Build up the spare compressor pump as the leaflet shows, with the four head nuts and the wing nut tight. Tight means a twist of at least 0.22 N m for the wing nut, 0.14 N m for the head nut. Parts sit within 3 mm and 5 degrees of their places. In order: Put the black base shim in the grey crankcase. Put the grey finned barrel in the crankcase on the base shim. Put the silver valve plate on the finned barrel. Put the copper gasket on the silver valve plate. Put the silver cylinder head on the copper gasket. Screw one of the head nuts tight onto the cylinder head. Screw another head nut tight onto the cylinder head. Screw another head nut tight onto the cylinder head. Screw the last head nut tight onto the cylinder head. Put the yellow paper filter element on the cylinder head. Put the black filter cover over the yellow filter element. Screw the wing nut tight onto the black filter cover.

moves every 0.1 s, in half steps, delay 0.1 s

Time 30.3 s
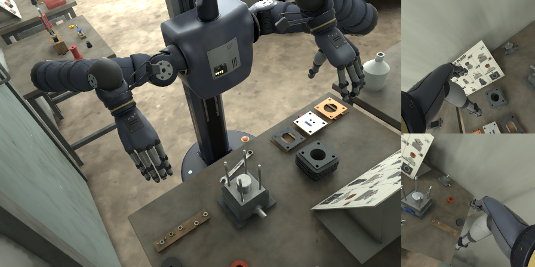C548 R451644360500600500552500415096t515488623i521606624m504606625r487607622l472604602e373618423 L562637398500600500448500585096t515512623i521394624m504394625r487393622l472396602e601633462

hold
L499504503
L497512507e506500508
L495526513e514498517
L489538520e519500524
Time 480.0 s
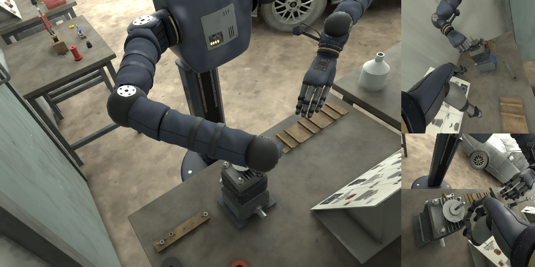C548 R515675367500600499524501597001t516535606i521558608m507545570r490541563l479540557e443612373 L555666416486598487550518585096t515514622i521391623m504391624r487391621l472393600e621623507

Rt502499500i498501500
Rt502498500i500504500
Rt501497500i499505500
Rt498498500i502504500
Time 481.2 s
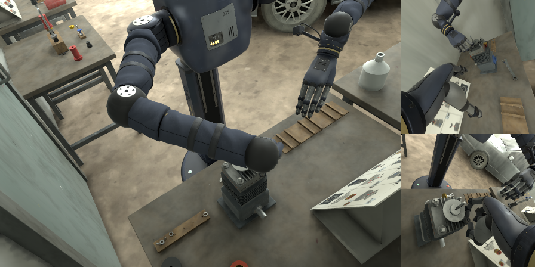C548 R515676367500600499524501597000t509537605i527555608m507545570r490541563l479540557e443612373 L555666416486598487550518585096t515514622i521391623m504391624r487391621l472393600e621623507

Ri496496498
Rt506504498
Rt506504497i496496497
Rt506504497i496496497
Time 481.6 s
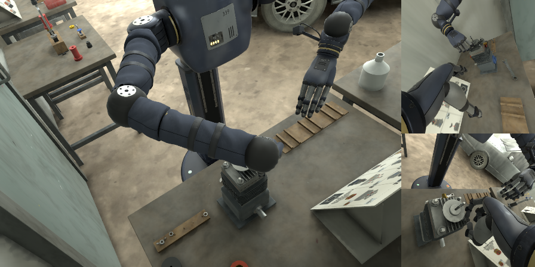C548 R515675367500600499524501597000t512536606i525557609m507545570r490541563l479540557e443612373 L555666416486598487550518585096t515514622i521391623m504391624r487391621l472393600e621623507

Rt506505497
Rt506505497i497495497
hold
hold
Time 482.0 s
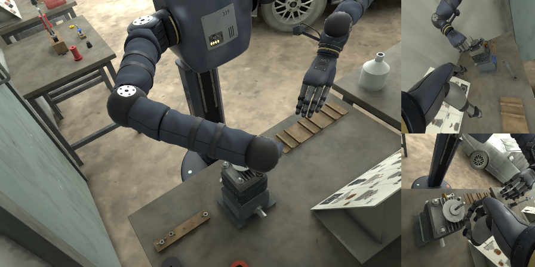C548 R515675367500600499524501597001t517535606i520558609m507545570r490541563l479540557e443612373 L555666416486598487550518585096t515514622i521391623m504391624r487391621l472393600e621623507

Rt502499500i499502500
Rt502497500i499505500
Rt500497500i500505500
Rt496498500i504503500
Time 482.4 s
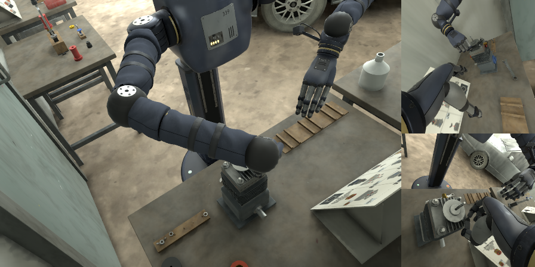C548 R515676367500600499524501597005t519533606i518562608m507545570r490541563l479540557e443612373 L555666416486598487550518585096t515514622i521391623m504391624r487391621l472393600e621623507

Rt491501500i508499500
Rt490502500i510496500
Rt492503500
R500500500t498504500i501495499
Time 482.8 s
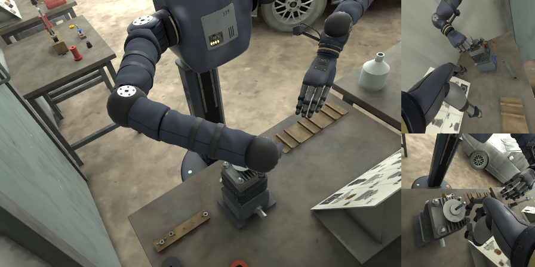C548 R515676367500600499524501597004t509533606i528561609m507545570r490541563l479540557e443612373 L555666416486598487550518585096t515514622i521391623m504391624r487391621l472393600e621623507

Rt503506499i497493498
Rt505508498i495492497
Rt505505499
Rt505504498
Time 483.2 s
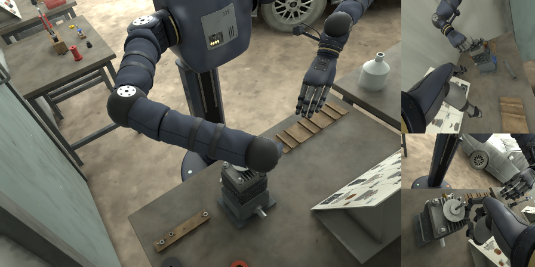C548 R515676367500600499524501597000t509537606i527556608m507545570r490541563l479540557e443612373 L555666416486598487550518585096t515514622i521391623m504391624r487391621l472393600e621623507

Rt506504498i496496498
Rt506504497i496496497
Rt506504497i495496497
Rt506505497
